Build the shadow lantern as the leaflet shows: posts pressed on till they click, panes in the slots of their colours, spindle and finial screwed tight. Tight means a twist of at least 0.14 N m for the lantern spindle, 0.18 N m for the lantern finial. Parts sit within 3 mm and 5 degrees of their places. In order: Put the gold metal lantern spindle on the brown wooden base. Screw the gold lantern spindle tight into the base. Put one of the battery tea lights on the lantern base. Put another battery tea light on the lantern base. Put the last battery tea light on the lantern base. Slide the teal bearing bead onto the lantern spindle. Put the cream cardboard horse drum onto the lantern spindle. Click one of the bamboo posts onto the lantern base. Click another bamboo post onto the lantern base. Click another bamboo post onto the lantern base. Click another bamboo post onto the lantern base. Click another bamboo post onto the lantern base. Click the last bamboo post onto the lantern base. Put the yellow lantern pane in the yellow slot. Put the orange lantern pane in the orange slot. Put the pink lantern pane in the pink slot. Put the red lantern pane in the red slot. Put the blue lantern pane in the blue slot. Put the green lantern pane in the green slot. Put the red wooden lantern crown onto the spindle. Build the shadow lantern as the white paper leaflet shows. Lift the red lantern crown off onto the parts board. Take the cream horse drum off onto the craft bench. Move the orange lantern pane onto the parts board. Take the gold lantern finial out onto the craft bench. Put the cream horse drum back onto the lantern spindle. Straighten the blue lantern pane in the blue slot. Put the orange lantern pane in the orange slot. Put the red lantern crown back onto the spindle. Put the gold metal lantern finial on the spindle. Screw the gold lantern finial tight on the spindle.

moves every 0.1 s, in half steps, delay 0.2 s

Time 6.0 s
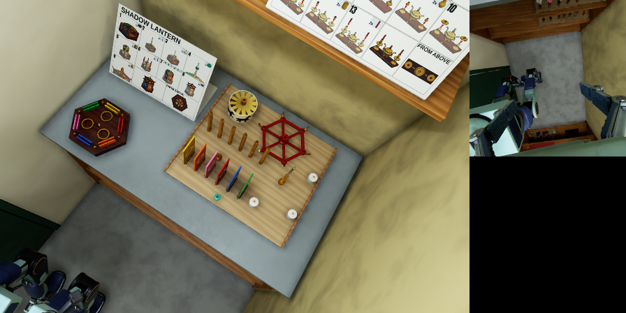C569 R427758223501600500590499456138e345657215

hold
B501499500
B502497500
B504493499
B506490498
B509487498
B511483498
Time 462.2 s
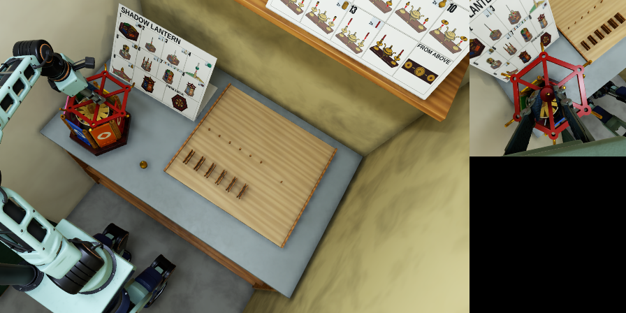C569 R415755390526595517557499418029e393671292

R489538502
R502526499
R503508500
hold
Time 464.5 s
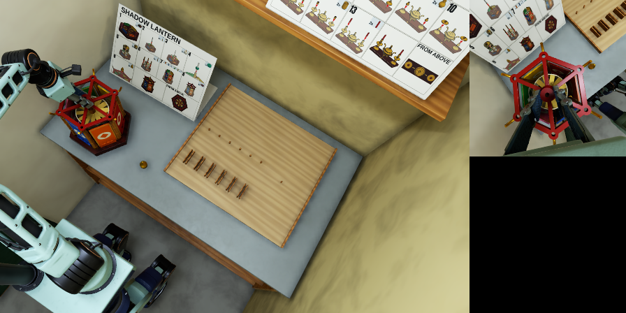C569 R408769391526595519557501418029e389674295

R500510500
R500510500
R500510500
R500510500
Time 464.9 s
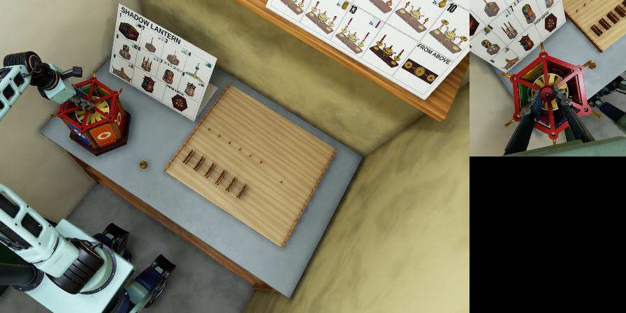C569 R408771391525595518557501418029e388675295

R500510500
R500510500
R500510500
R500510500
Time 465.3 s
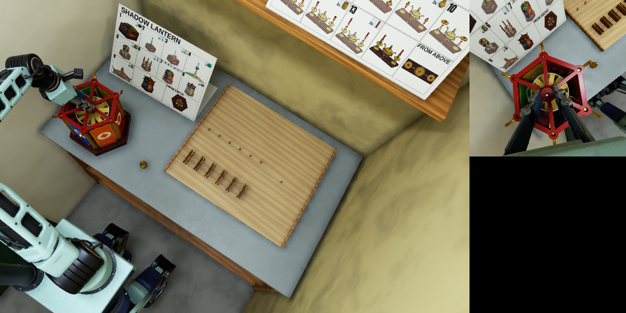C569 R408774391525595518557501418029e388675296

R500512500
R500508500
hold
hold
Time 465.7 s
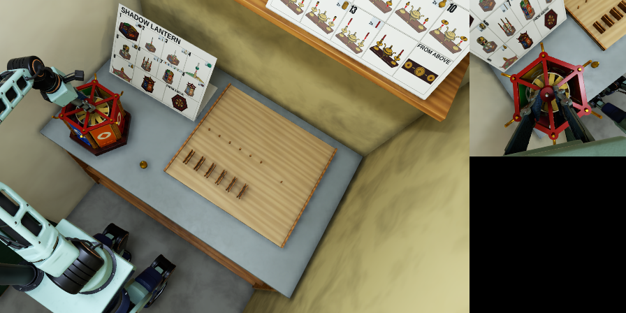C569 R408776391525595519557501418029e387676297

R500500500
hold
hold
hold
R500500500500500500516
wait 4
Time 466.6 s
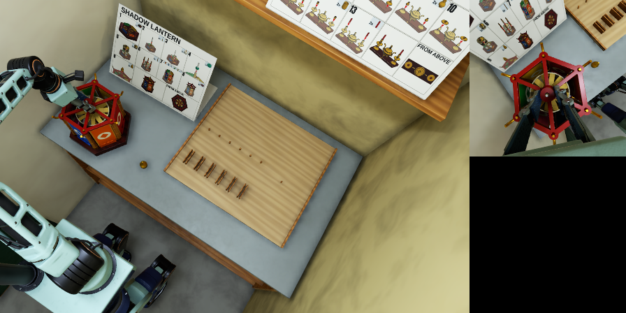C569 R408776391525595519557501418044e387676297

hold
R500470500
R503442497500498500500
R514428488498494504500
R529434475497488505495
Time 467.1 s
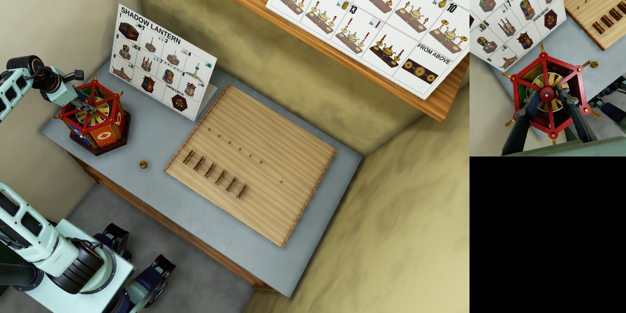C569 R408771391526595519557501418045e389674294

R554458456491478508500
R574488436488468510500
R589510426486462512500
R594520422485460513500
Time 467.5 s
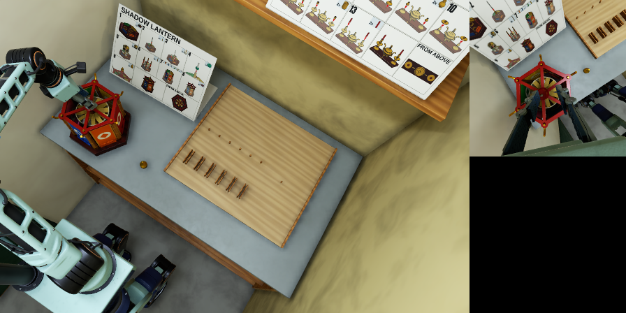C569 R417760383518597518567501426040e404664286

R593524421482460513500
R588526424482462510500
R574530436485466507500e523498502
R565538447487472506500
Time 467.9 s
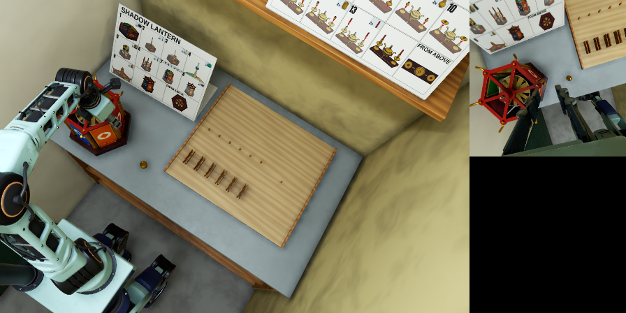C569 R438764366505599510586501450040e419659280

R550550460489478502500
R539560469493484501500
R521570482496490501500
R511578491497496500500
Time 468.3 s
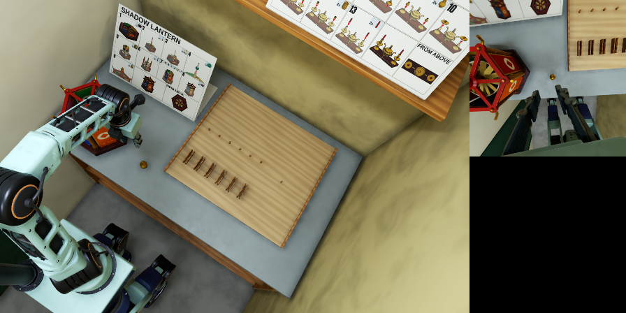C569 R451774355500600502595501468040e421660285

R503580497
R500580497
R500580500
R500580500
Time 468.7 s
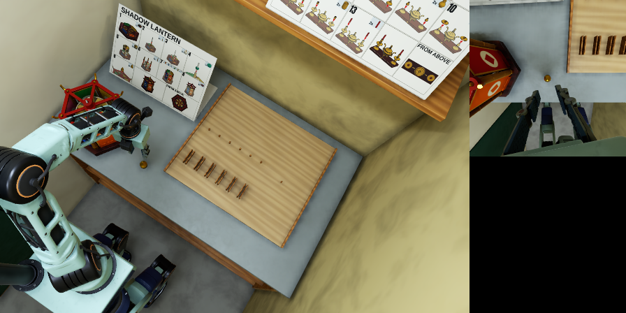C569 R453792353499600500596500471040e419666297

R500568500e498530549
R502552499
R500526500
R500508500
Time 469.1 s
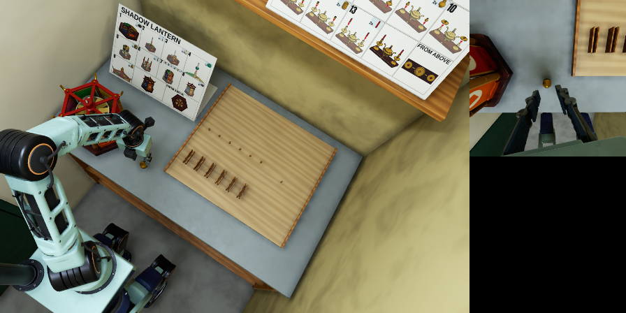C569 R453808353500600499596500471040e419672308

hold
hold
hold
hold
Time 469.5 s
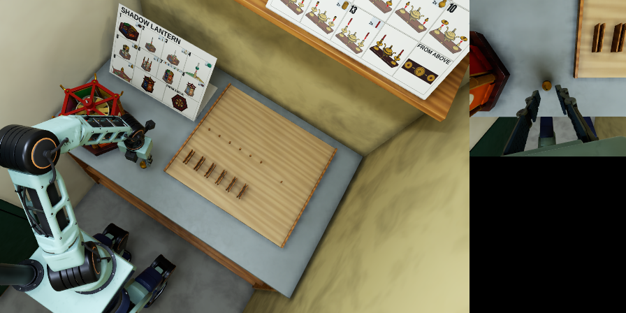C569 R453810353500600500596500471040e419672309

hold
R500524503
R500548506
R498558504
R498554501502500499500
R500532500
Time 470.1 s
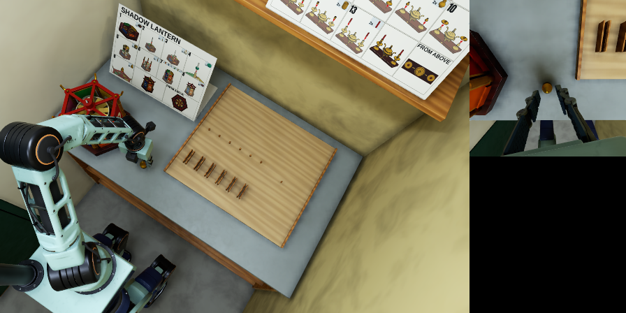C569 R453817354500600500596500471040e421677315

hold
R500498500500500500500
R500500500500500500460
R500500500
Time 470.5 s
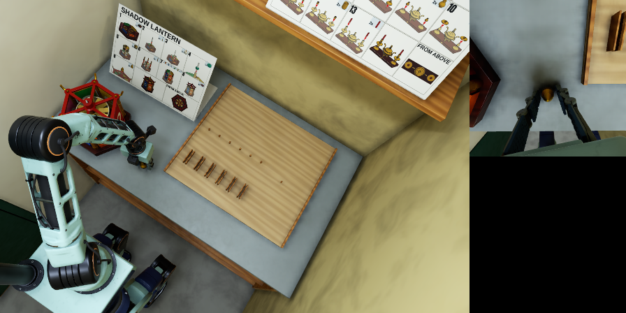C569 R453823354500600500596500471040e422679318

hold
hold
hold
hold
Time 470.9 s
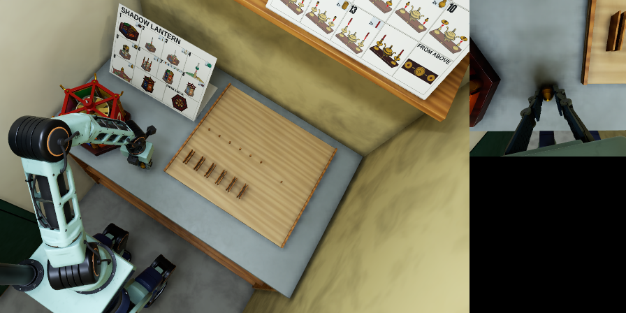C569 R453823354500600500596500471027e422679318

hold
hold
R500466500
R501430504500496500500
R504408517500484500500
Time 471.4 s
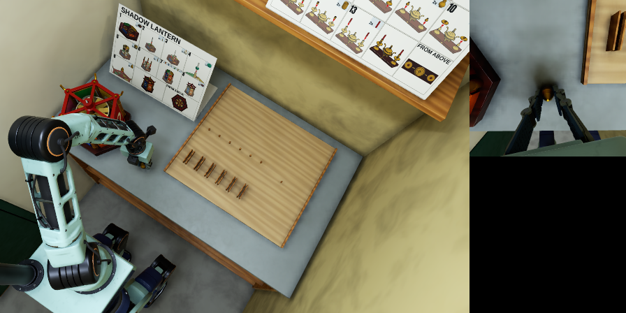C569 R453820354500600500596500471027e421678316

R508406538498468501500
R515416566497444500500e503490485
R520432591499424498500e513508512
R524440611500406500500e527522532
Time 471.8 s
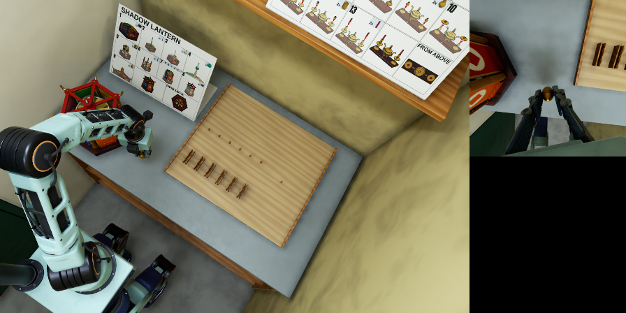C569 R454800362500600500600500495027e421671307

R526442617501398502500e536530543
R523446612501398502500
R515446606503398500500
R502448591503398500500
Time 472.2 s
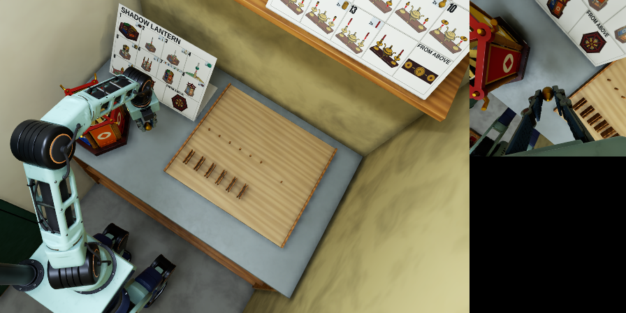C569 R459787387500600499577501564027e428677316

R490446574501398502500
R474444556501398502500
R460446539503398503500e504506507
R443446520501400502500
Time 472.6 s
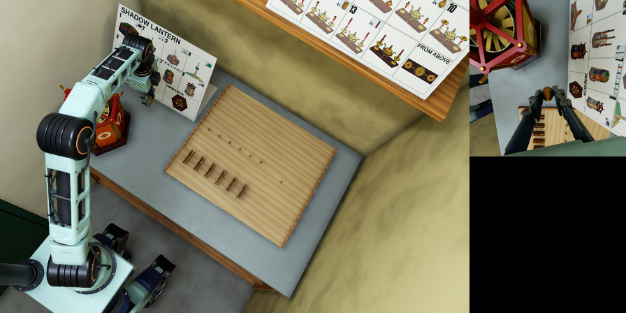C569 R457775403500600499509501600027e434683322

R429444506501398502500
R416444488501398502500
R404444471501398502500
R395444461500398500500
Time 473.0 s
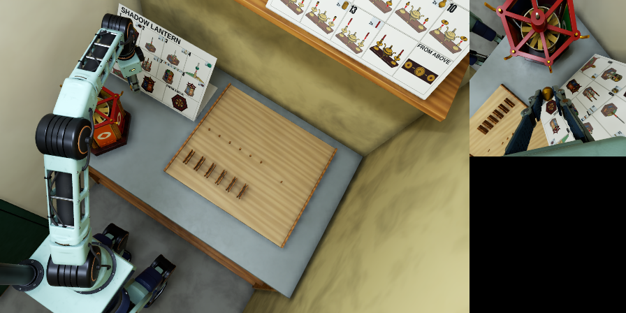C569 R442763405500600500436500577027e432680318

R395448458498402501500
R419462467498426501500
R445476479498450501500
R457484484497460503500
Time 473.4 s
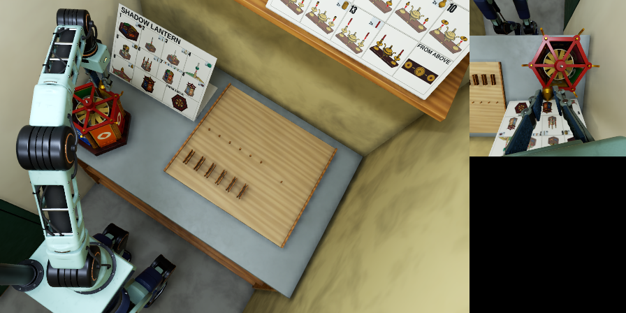C569 R421752396501600501402501518027e428672309

R457488484498462501500e520498496
R459498483500462500500e545502501
R466514485498466501500e553508507
R475536490500476503500e542512512
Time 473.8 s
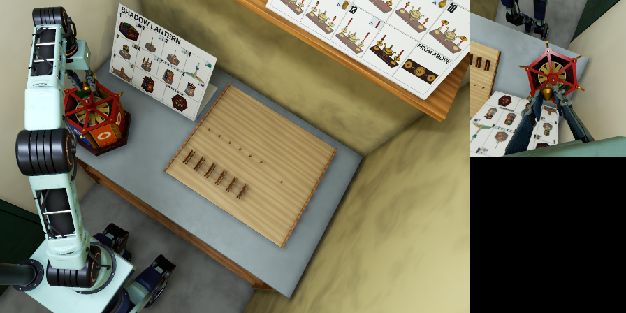C569 R412750393501600500401501488027e432671308

R488552495e522510510
R496556498
R500550500500500500500
R500534500
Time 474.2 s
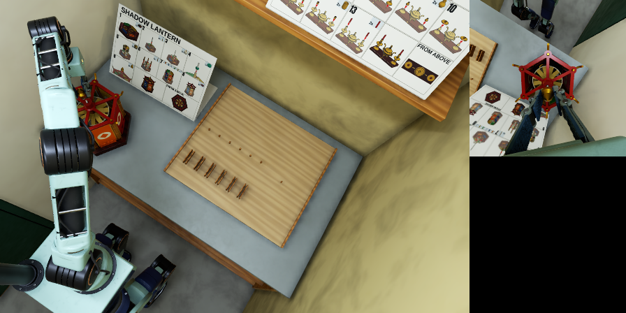C569 R408759391500600500403500477027e438673310

R500512500
hold
hold
hold
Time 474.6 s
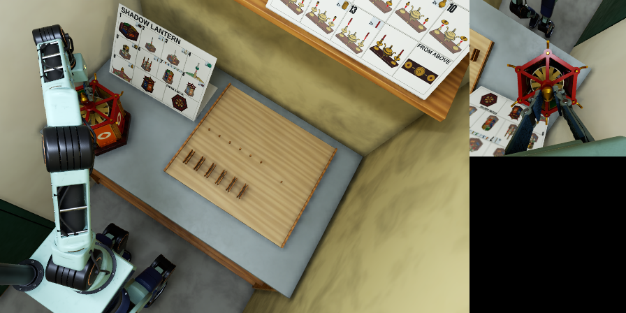C569 R408764391500600500403500477027e438674311

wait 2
R500500500
R501504502501500502500
R503508500
R503510500
R500508500
R500510500
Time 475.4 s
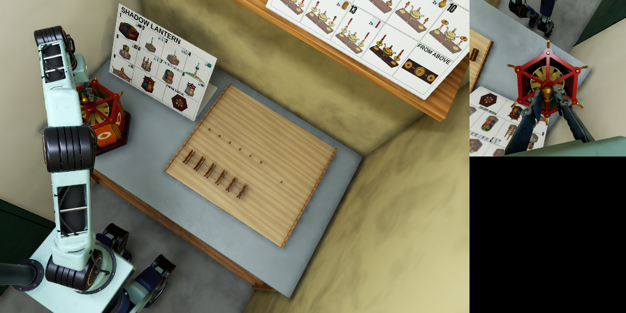C569 R409765391499600500403500477027e438674311

R500510500
R500510500
R500508500
hold
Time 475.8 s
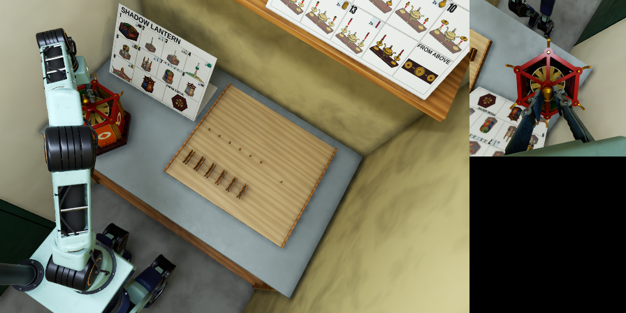C569 R409767391499600500403500477027e439675312

hold
R500502500500538500500
R500502500502578499500
R500502500502600499500
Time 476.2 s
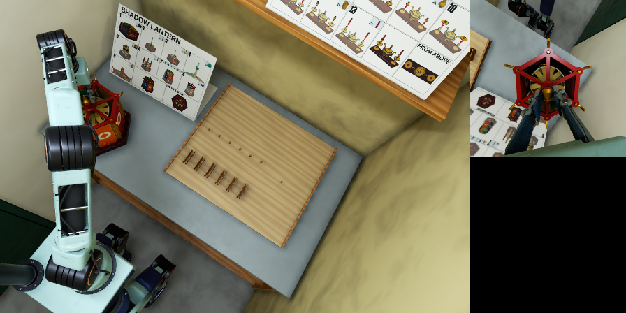C569 R409768391499600501402499480027e438675311

R501502502499608498500
R501502502499612498500
R501502502499612498500
R500502500500614497500
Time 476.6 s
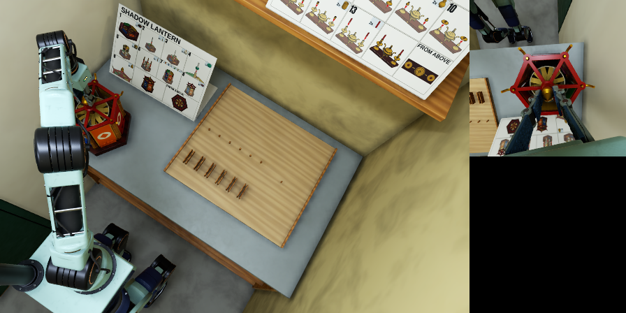C569 R409768391500600501416499554027e433673310

R500502500500614497500
R500502500499610498500
R501502502500612500500
R501502502500612500500
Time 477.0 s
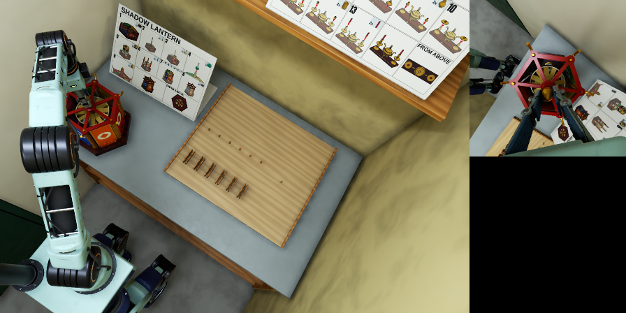C569 R409768391501600501487500599027e428673310

R501502502499612498500
R501502502499612498500
R500502500500610497500
R501502502502612499500e472498495
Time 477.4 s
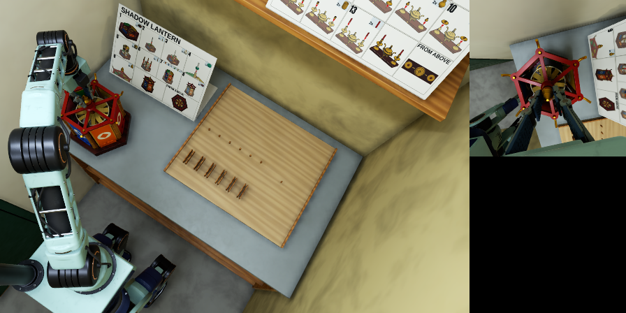C569 R409768391500600500567500575027e423673309

R501502502502614499500
R501502502500614497500
R501502502499614498500
R501502502500614500500
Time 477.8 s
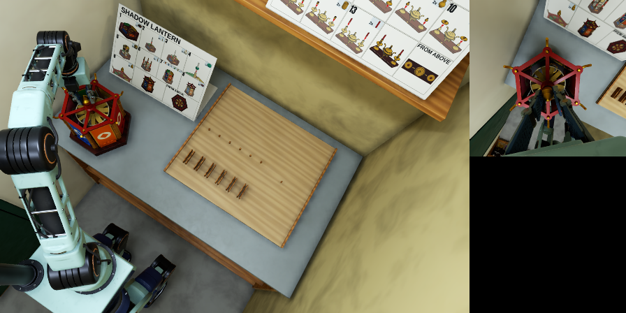C569 R409768391500600500600500499026e418672308

R501502502502610499500
R500502500500614497500
R500502500500612497500
R500502500500614500500
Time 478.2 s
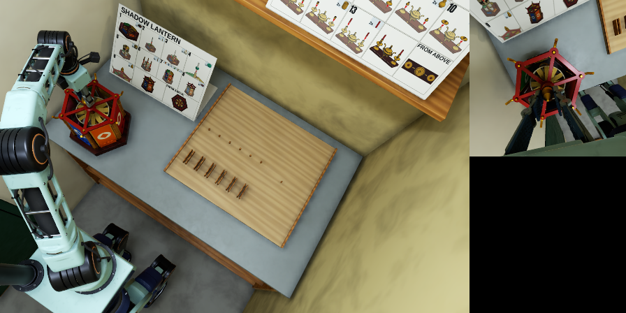C569 R409768391500600500564500423026e414673308

R501502502500612500500
R501502502499614498500
R500502503500612497500
R500502503500612497500e466508497
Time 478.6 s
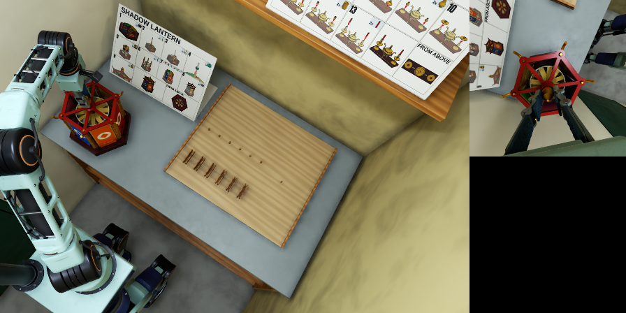C569 R409768391499600500483500401026e409674307

R500502503500612500500
R500502503502614499500
R500502503500606497500
R500500503499582498500
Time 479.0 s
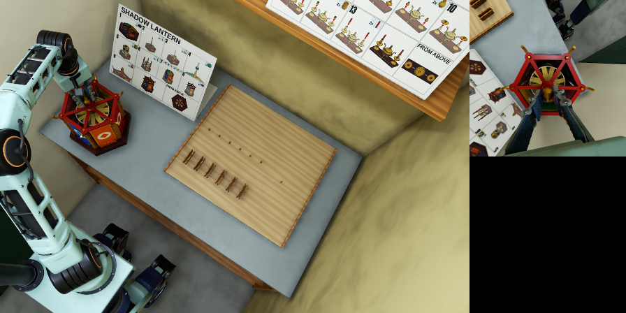C569 R409768391499600500414500449026e402675307

R501502502500558500500e473512502
R501502502500546500500e443528501
R500500503502530499500e442532503
R500500503502512499500
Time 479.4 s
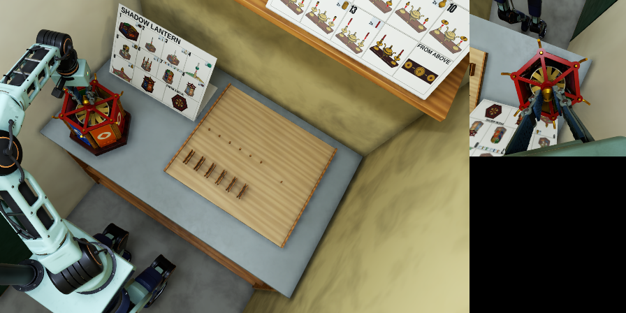C569 R409769391499600500400499504026e395679307

hold
hold
R500500503500498500515
R501500502500498500509
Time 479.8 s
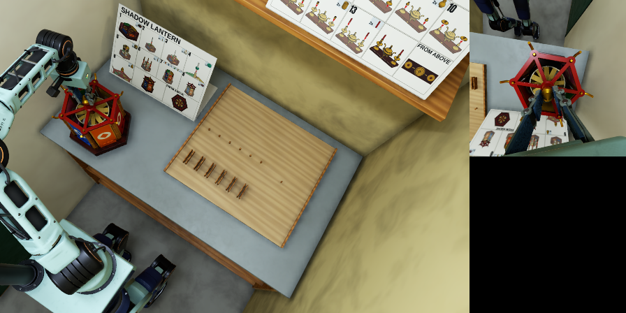C569 R409769391500600500401500514026e391681307

hold
hold
hold
R498500501500472500500
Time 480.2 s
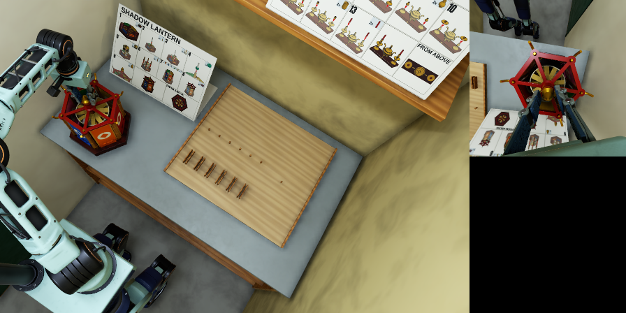C569 R409769391500600500401500514035e391681307

R500500500500436500500
R503500500500408500500
R501500502500394500500
R500500503500390500500e524488500
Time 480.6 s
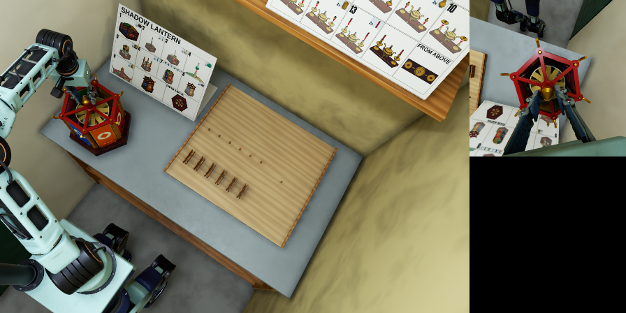C569 R409769391500600500402500481035e395679307

R500498500500388500500
R500500500500388500500
R500500500500388503500
R500500500500388503500
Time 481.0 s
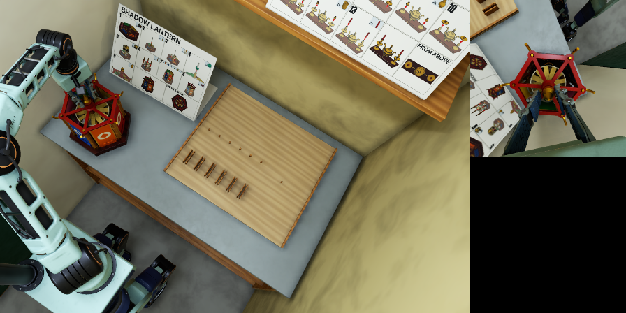C569 R409768392500600500449500414035e401676307

R500500500500388500500
R497498500500386500500e518494500
R498500501501390502500
R500500500500388503500
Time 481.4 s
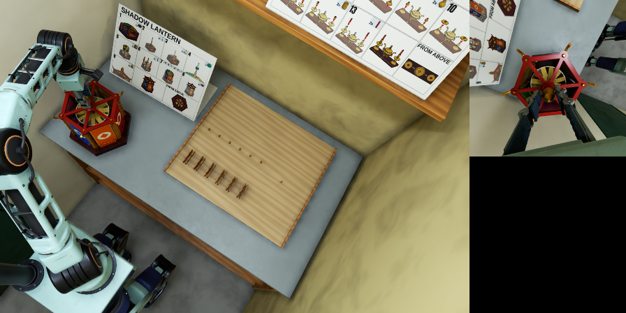C569 R409768392500600500532500405035e406674307

R502500499498388501500
R500500500500388500500
R500500500500388500500
R500500500498388501500
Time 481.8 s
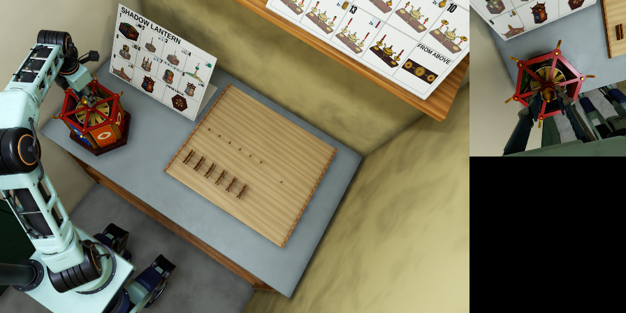C569 R409768392500600500593500462035e412673308

R500500500500386503500e518500503
R500500500500390503500
R499500498500388500500
R500500500500388500500
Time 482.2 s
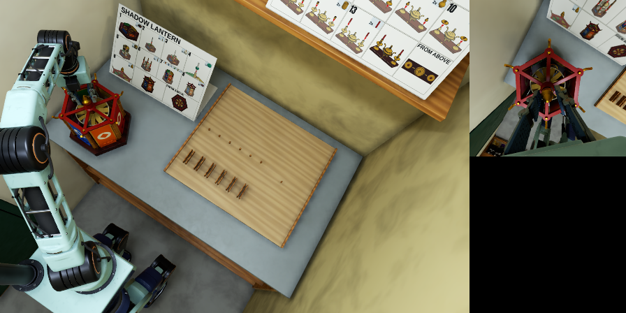C569 R409768392499600500589501545035e417673309

R500500500501390502500
R500500500500388503500
R500500500498388501500
R500500500500386500500
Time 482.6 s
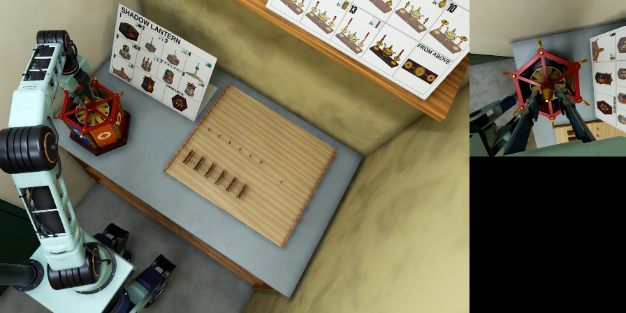C569 R409768392500600500525500597035e422673309

R500500500501388502500
R500500500501390502500e514500501
R500500500498388501500
R500500500498390501500
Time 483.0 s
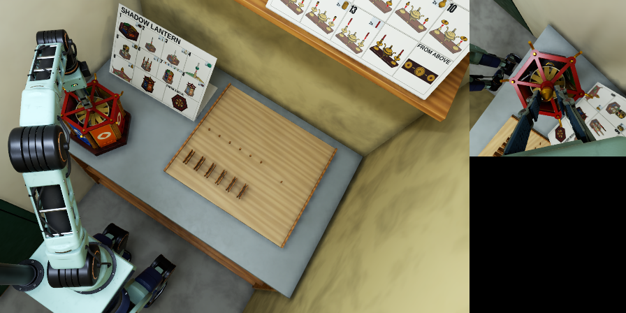C569 R409768392500600500442500582035e426673310

R500500500501390502500
R500502500501404502500
R500502500500420500500
R500502500500446500500e525506508
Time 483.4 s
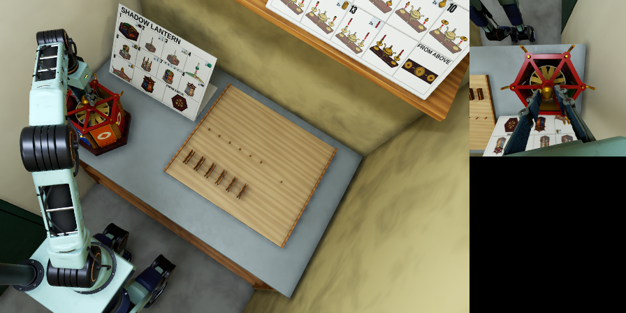C569 R409768392500600500401500511035e431673311

R499500498500476500500
R502498499
hold
hold
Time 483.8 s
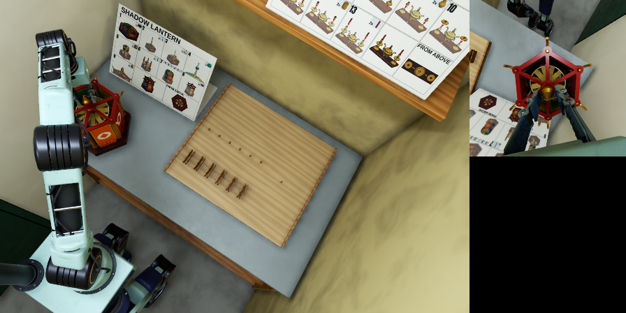C569 R409768392501600500402501479035e434674311

R500500500498500501465
hold
R500500500500500500500
R501500502
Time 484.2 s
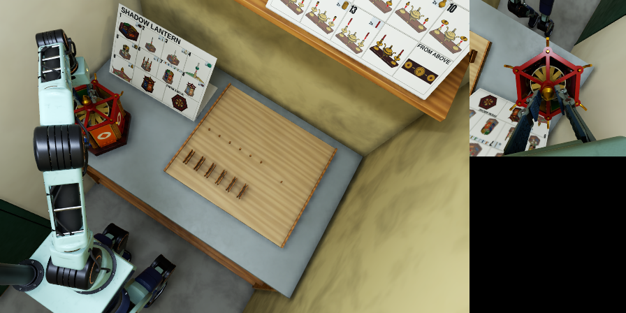C569 R409768392500600500402500479031e434674311

hold
hold
R501500502500520500500
R501500502502558499500
